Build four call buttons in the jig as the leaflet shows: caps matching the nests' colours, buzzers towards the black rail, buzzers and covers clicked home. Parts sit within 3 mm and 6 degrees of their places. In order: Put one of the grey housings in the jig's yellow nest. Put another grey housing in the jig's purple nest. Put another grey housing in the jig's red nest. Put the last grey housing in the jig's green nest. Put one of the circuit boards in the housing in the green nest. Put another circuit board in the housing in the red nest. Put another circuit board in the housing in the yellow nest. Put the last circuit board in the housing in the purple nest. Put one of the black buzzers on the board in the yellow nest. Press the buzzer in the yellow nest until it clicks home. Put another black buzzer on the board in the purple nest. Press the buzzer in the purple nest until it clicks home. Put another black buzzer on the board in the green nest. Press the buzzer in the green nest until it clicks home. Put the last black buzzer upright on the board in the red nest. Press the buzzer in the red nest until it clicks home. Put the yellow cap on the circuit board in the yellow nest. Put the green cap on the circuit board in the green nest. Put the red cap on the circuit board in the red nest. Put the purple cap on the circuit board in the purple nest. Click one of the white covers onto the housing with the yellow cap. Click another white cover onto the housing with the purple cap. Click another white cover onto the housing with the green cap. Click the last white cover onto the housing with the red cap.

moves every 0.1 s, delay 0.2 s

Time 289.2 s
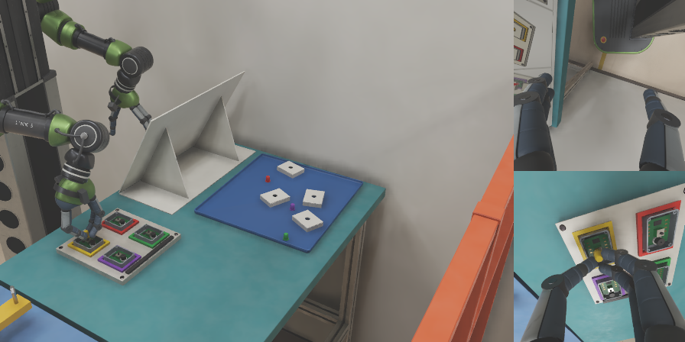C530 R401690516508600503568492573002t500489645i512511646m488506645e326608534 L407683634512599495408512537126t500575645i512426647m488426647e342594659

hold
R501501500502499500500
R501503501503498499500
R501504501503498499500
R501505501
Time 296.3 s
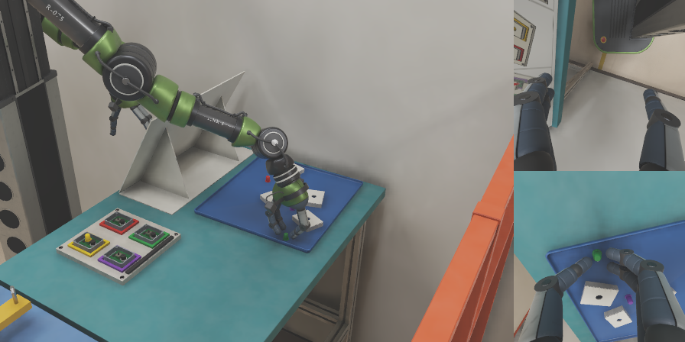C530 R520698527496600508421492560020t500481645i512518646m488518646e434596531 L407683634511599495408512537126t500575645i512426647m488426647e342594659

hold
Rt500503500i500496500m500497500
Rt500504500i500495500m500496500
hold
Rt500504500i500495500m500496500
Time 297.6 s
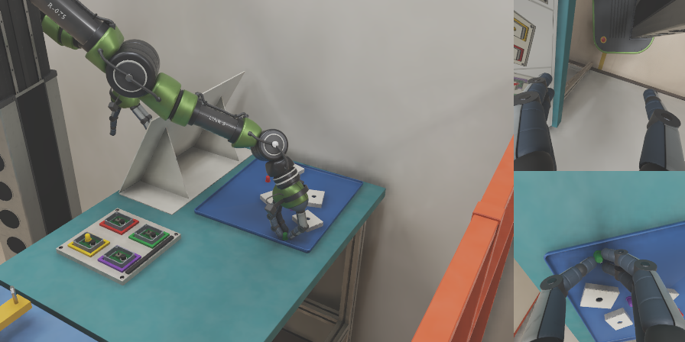C530 R520698527496600508421492560006t500488644i512511646m488510646e435595531 L407683634511599495408512537126t500575645i512426647m488426647e342594659

R499494500
R497488500500501500500
R494481499500502500500
R483477499500507500500
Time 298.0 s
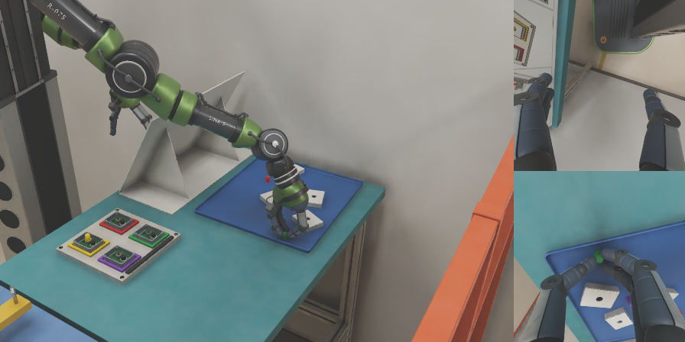C530 R520698527496600508421492560004t500489644i512511646m488508645e434595531 L407683634511599495408512537126t500575645i512426647m488426647e342594659

R470474498500513500500
R456476498500519500500
R446478498500523500500
R440483497500526500500
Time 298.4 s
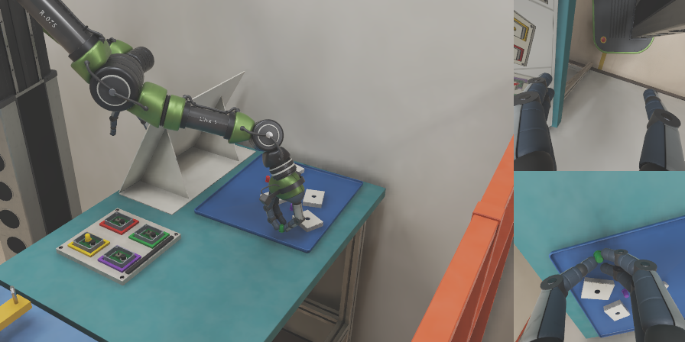C530 R516691527497600508425492565004t500489644i512511646m488508645e423604531 L407683634511599495408512537126t500575645i512426647m488426647e342594659

R438487497500528501500
R437491497500528501500
R438493497500528501500
R437496497500528501500
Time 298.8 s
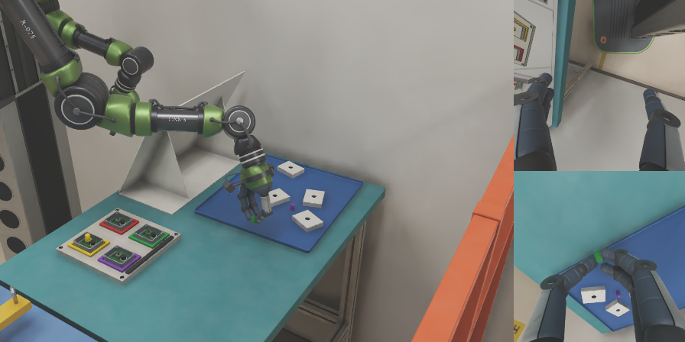C530 R498685526500600509445492583004t500489644i512511646m488508645e403614532 L407683634511599495408512536126t500575645i512426647m488426647e342594659

R438497496500529501500
R437499496500529501500
R438500496500529501500
R439502497500528501500
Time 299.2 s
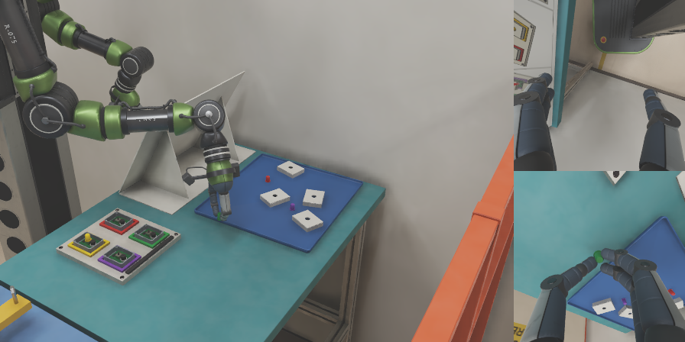C530 R477683526502600509474492596004t500489644i512511646m488508645e386619531 L407683634511599495408512536126t500575645i512426647m488426647e342594659

R441504497500526500500
R446505497499524500500
R451506497499522501500
R458507498500519501500
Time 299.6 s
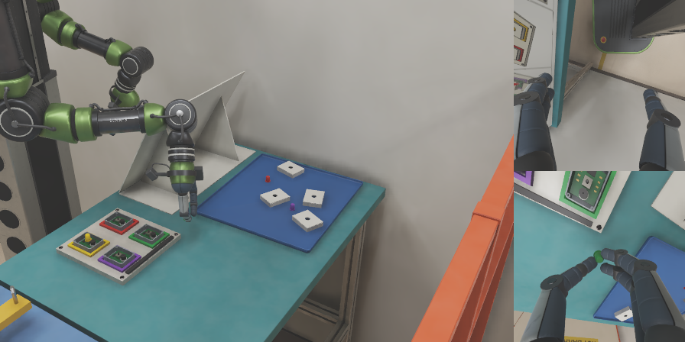C530 R458683525505600508506492599004t500489644i512511646m488508645e370620530 L407683634511599495408512537126t500575645i512426647m488426647e342594659

R464508498500516501500
R471510499500513501500
R478510499500510500500
R485510499500507500500
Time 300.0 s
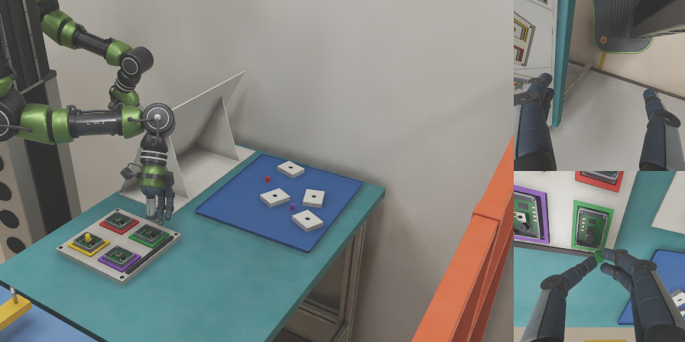C530 R443686525506600506529492595004t500489644i512511646m488508645e359619529 L407683634511599495408512537126t500575645i512426647m488426647e342594659

R491509499
R496506500500502501500
hold
hold
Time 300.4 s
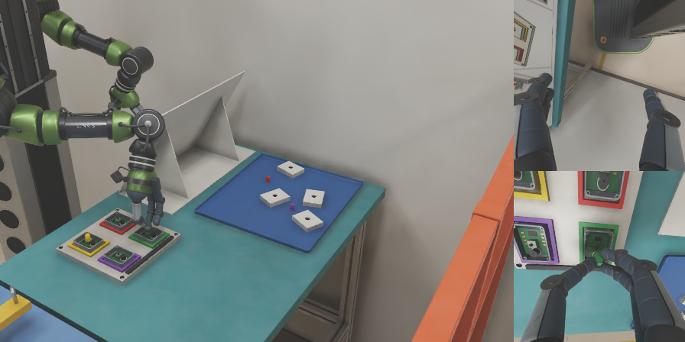C530 R436689524507600505538492592004t500489644i512511646m488508645e355618528 L407683634511599495408512537126t500575645i512426647m488426647e342594659

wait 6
R501500500
hold
R501500500
hold
hold
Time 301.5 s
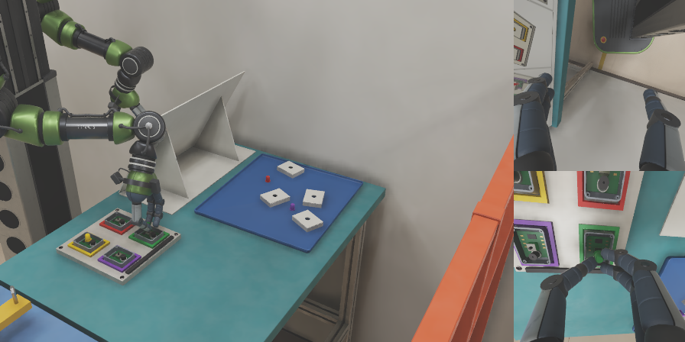C530 R436690524506600505538493592004t500489644i512511646m488508645e355619528 L407683634511599495408512537126t500575645i512426647m488426647e342594659

R500501500503501499500
R499503500506502499500
R499504500506502499500
R499505499
R500505500
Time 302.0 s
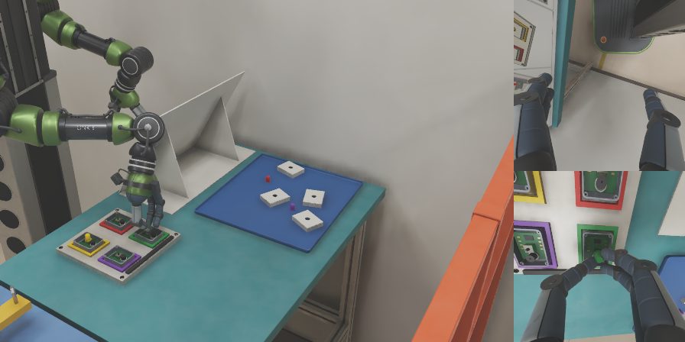C530 R436690525507599509540489591004t500489644i512511646m488508645e355618529 L407683634511599495408512537126t500575645i512426647m488426647e342594659

R500506499
R500504500
hold
hold
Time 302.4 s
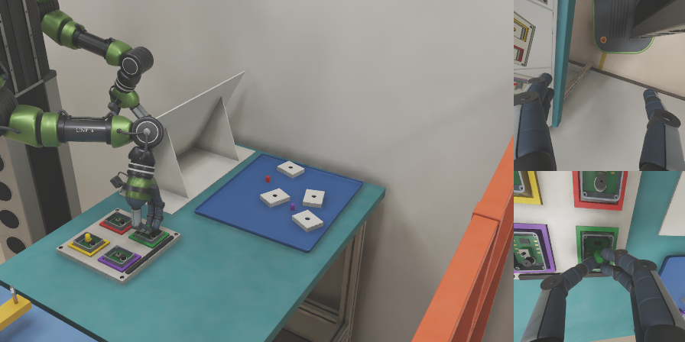C530 R436692524507599511540487591004t500489644i512511646m488508645e355618529 L407683634511599495408512536126t500575645i512426647m488426647e342594659

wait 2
Rt500501500i500495498
Ri500498499
Rt500499500i500501500m500501500
R500499500t500498500i500502500m500503500
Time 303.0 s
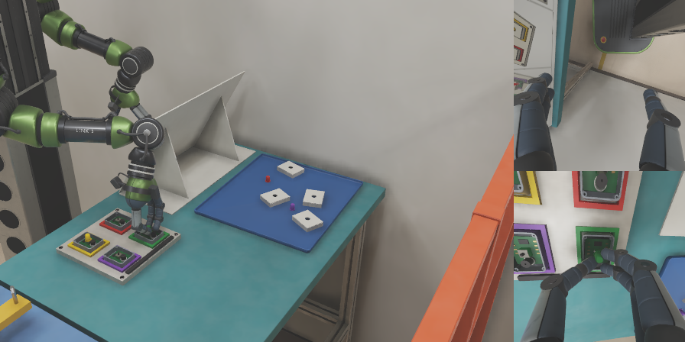C530 R436692525507599511540487591004t500488645i512511646m488508645e355618529 L407683634511599495408512537126t500575645i512426647m488426647e342594659

Rt500497500i500504500m500504500
Rt500496500i500504500m500505500
Rt500495500i500505500m500506501
Ri500504500m500506501
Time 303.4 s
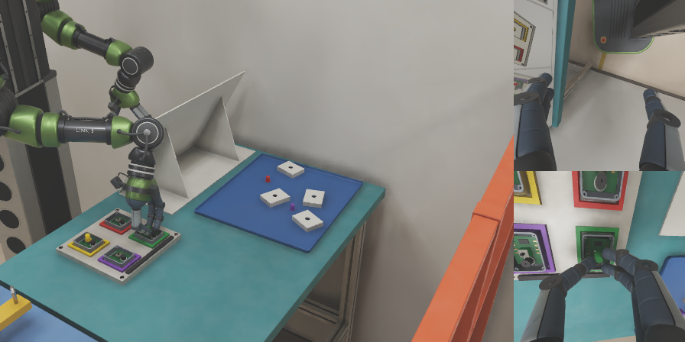C530 R436692525507599511540487591008t500486645i512513647m488510645e355618529 L407683634511599495408512537126t500575645i512426647m488426647e342594659

Rm500505501
Rt500498501
hold
R500499500
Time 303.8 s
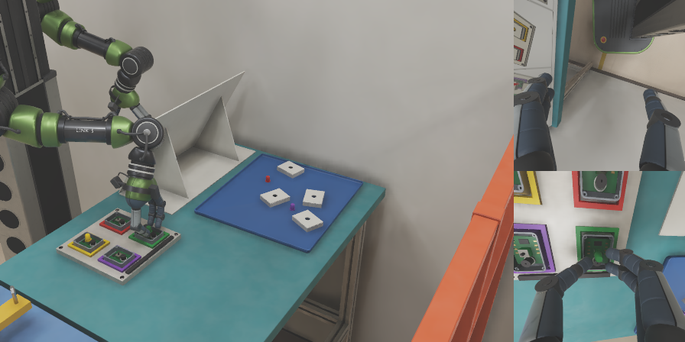C530 R436692525507599511540487591018t500482645i512518647m488516646e355618529 L407683634511599495408512537126t500575645i512426647m488426647e342594659

R500496500
R501487499
R504478496
R517471486
R533469475
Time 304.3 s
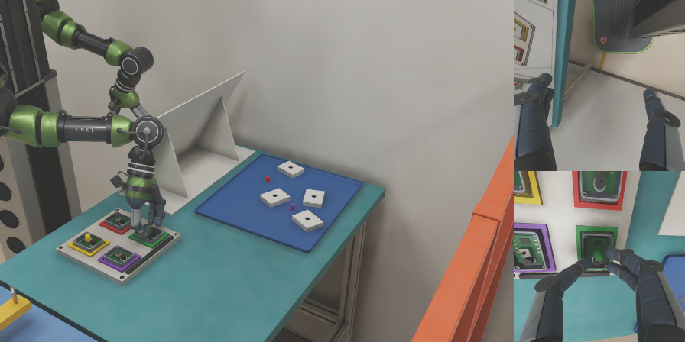C530 R436691525507599511540487591021t500480646i512518647m488518646e355618529 L407683634511599495408512537126t500575645i512426647m488426647e342594659

R551473464
R561479457500502500500
R566485453499506500500
R567488453499512501500
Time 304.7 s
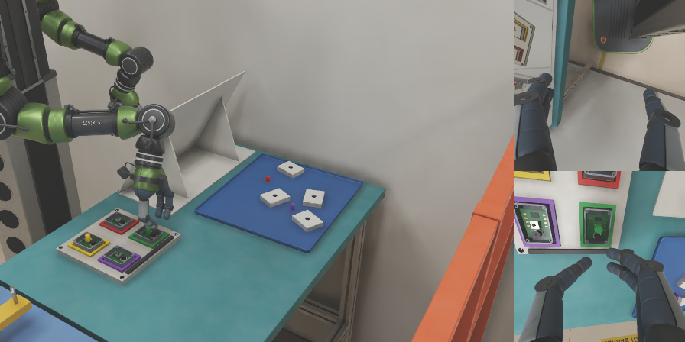C530 R445681518508599511540487591021t500480646i512518647m488518646e362619530 L407683634512599495408512536126t500575645i512426647m488426647e342594659

R565491455499519501500
R562492457498526501500
R558495460498531501500
R554496462498536502500
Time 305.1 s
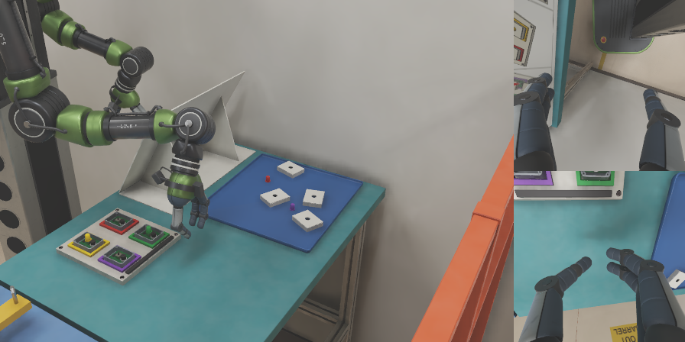C530 R467677502508599510550487586021t500480646i512518647m488518646e386619527 L407683634511599495408512536126t500575645i512426647m488426647e342594659

R549497465499540502500
R544498467499544502500
R535500472499549503500
R526501476499552503500
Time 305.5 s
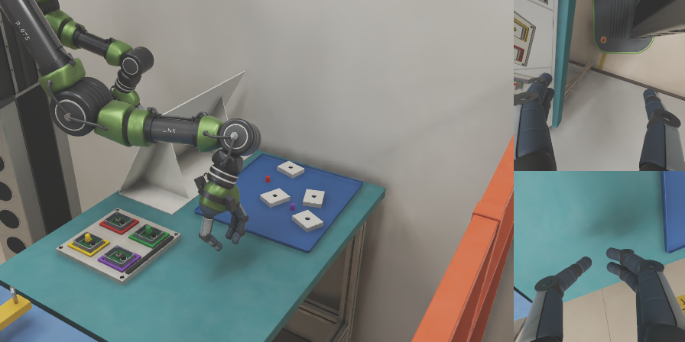C530 R486676489509599506579490560021t500480646i512518647m488518646e412610519 L407683634511599495408512537126t500575645i512426647m488426647e342594659

R514503482500552503500
R503504487500551503500
R494506493501546503500
R489506497501540502500
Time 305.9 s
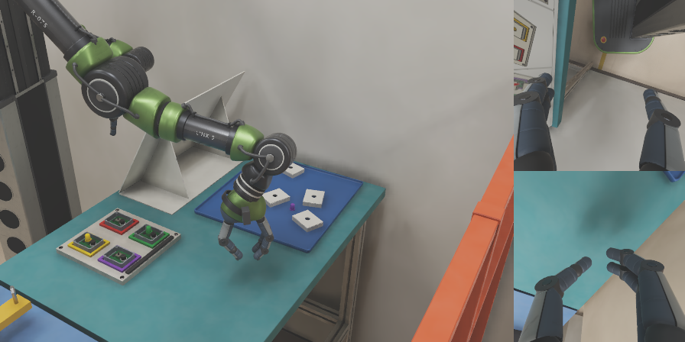C530 R496677480507600500599493508021t500480646i512518647m488518646e431595509 L407683634511599495408512537126t500575645i512426647m488426647e342594659

R487508500501532502500
R487509502501525501500
R489509502501517501500
R492508502501511500500
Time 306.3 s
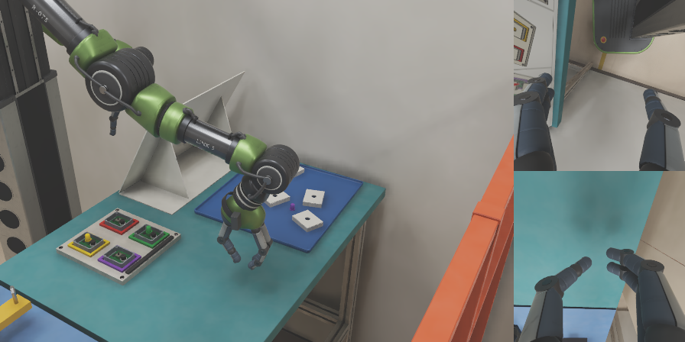C530 R494679478504600498592496461021t500480646i512518647m488518646e434590503 L407683634511599495408512537126t500575645i512426647m488426647e342594659

hold
hold
hold
hold
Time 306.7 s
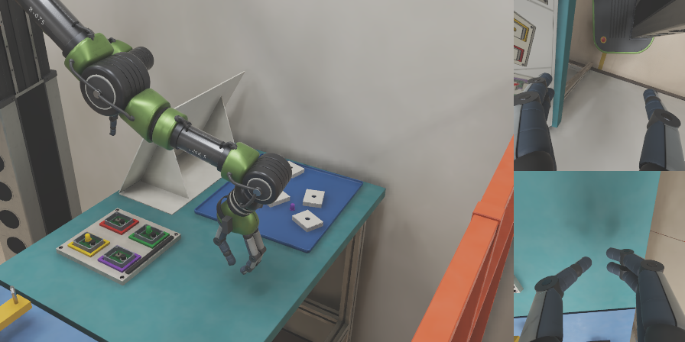C530 R491682479503600499584497446021t500480646i512518647m488518646e432592503 L407683634511599495408512537126t500575645i512426647m488426647e342594659

hold
hold
hold
R498499501
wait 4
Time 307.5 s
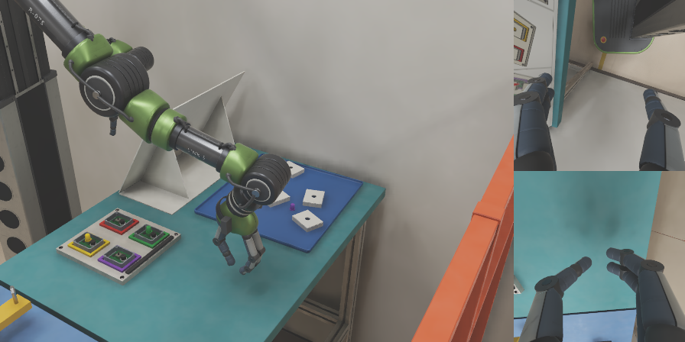C530 R491682479503600499584497446021t500480646i512518647m488518646e431593503 L407683634511599495408512537126t500575645i512426647m488426647e342594659

B499502507
B497506519
B495510533
B494513546
B492517557
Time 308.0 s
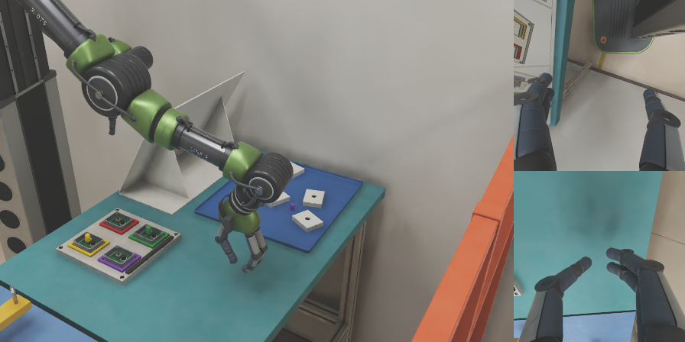C530 R493683482503600499585497448021t500480646i512518647m488518646e433593505 L406683635511599496407512534126t500575645i512426647m488426647e340594660

B490520566
B489521573
B488522577
B488523579
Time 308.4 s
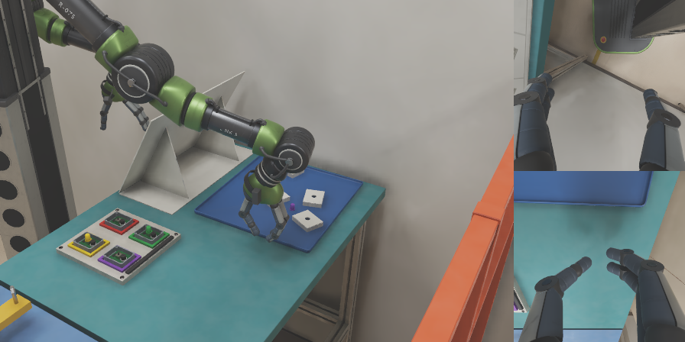C530 R507683511503600500593497462021t500480646i512518647m488518646e444593524 L397683649512599498403512519126t500575645i512426647m488426647e328594661

B488522577
B489521573
B490519566
B491517558
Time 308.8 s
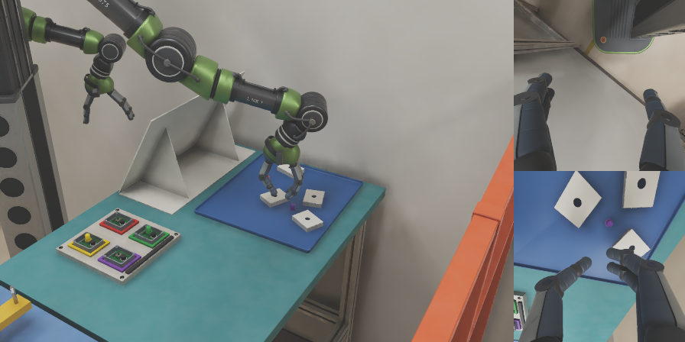C530 R519682560503600500599497486021t500480646i512518647m488518646e455593560 L378683666512599500401512495126t500575645i512426647m488426647e306594660

B493513547
B495510534
B497506520
hold
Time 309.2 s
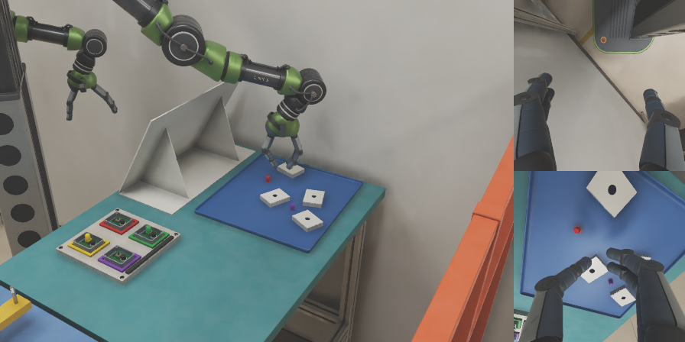C530 R520682589503600500600497501021t500480646i512518647m488518646e457593576 L365683673512599502403512480126t500575645i512426647m488426647e297594658

hold
hold
hold
hold
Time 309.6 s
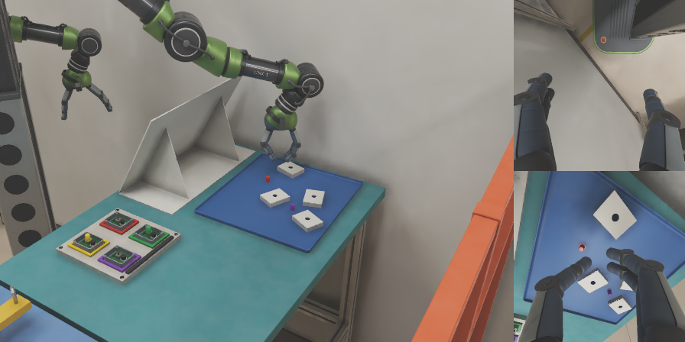C530 R519682596503600500600497504021t500480646i512518647m488518646e457592581 L362683674512599503404512477126t500575645i512426647m488426647e294594657

hold
hold
hold
hold
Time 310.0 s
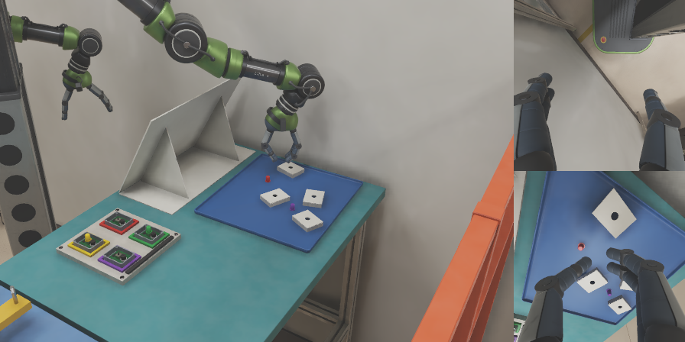C530 R519682595503600501600497504021t500480646i512518647m488518646e457593580 L362683674512599503403512477126t500575645i512426647m488426647e294594657

hold
R501496501500503500500
R501493503499507499500
R496496502498515498500
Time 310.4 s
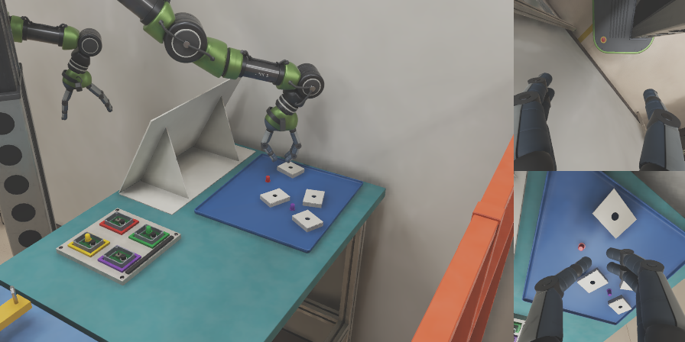C530 R519682595503600501600497504021t500480646i512518647m488518646e457593580 L362683674512599503403512477126t500575645i512426647m488426647e294594657

R488504499497522497500
R478514495497523497500
R472521493497520497500
R474525493498514498500
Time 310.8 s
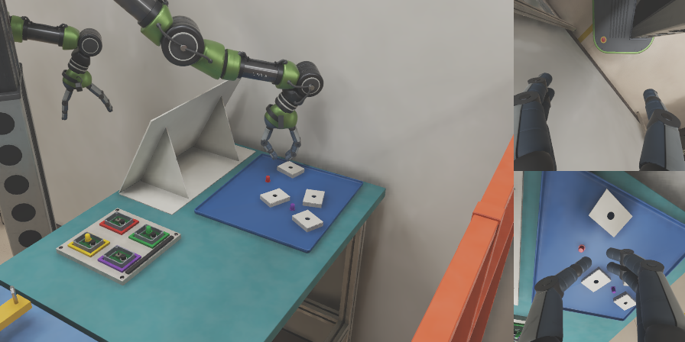C530 R519682596504600498599495491021t500480646i512518647m488518646e454596580 L362683674512599503403512477126t500575645i512426647m488426647e294594657

R480525495499509499500
R488520497
R493515499
hold
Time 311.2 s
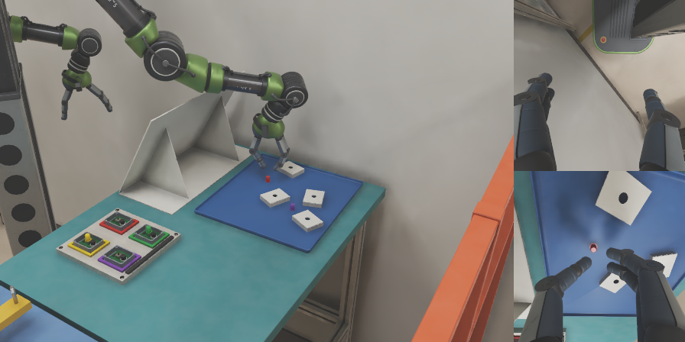C530 R511689594506600494596493472021t500480646i512518647m488518646e444603577 L362683674512599503403512477126t500575645i512426647m488426647e294594657

R498504500
hold
hold
hold
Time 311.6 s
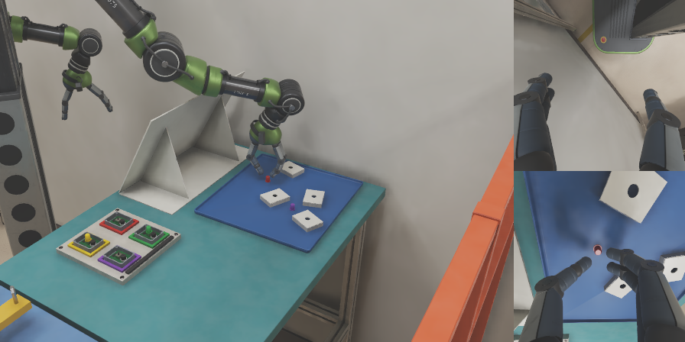C530 R510693594506600494595493471021t500480646i512518647m488518646e444604577 L362683674512599503403512477126t500575645i512426647m488426647e294594657

hold
hold
R500506500
R500512500
R499515499
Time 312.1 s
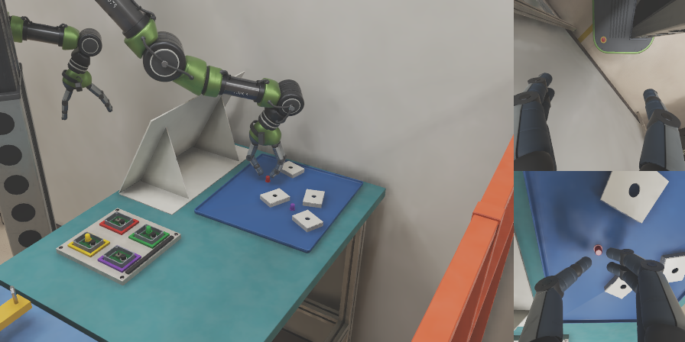C530 R509693593506600494595493471021t500480646i512518647m488518646e444603577 L362683674512599503403512477126t500575645i512426647m488426647e294594657

R499512499
hold
R499503500
R499500500
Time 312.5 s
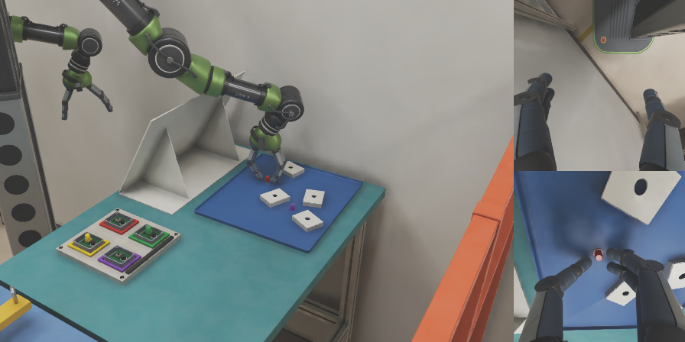C530 R510698593506600494595493471021t500480646i512518647m488518646e447601578 L362683674512599503403512477126t500575645i512426647m488426647e294594657

hold
hold
Rt500506500i500495500m500496501
hold
Rt500506500i500495500m500496500
